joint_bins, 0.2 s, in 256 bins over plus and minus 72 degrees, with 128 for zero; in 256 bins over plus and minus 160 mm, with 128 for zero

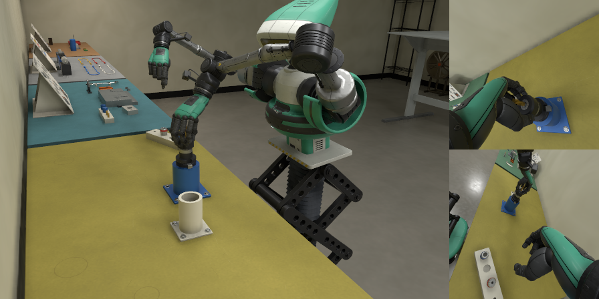R joints 100 83 -64 100 121 -90 -40, 429 -342 1121, 1 0 -100, 43 90 1, 25, tips 16 19 124, 15 74 126, 6 44 74, -10 41 66, -21 39 60. L joints 143 26 -121 113 87 -76 103, 490 69 1041, 0 0 -100, -92 -38 0, 41, tips 16 -20 124, 22 -76 125, 4 -76 125, -12 -68 122, -27 -71 109. Torso joints 229. Base. Camera 851 1094 1443, -40 -84 -37, -91 42 2

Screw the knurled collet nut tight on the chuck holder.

128 128 128 128 128 128 128 64 128 128 128 128 128 128 128 128 128 128 128 128 128 128 128 126 142 129 134 123 148 90 71 128 128 128 128 128 128 128 128 128 128 128 128 128 128 128 128 128 128 128
